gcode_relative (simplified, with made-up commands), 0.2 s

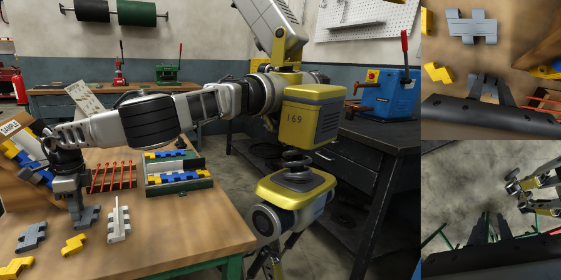R 291 -215 153, 0 0 -100, -91 41 0, 28. L 200 609 23, 0 0 -100, 94 -35 0, 30. Base. Camera -410 651 412, 74 -58 -34, -61 -79 2

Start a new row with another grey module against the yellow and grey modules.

T2 G91 G1 X1.1 Y-0.4 Z-3.3
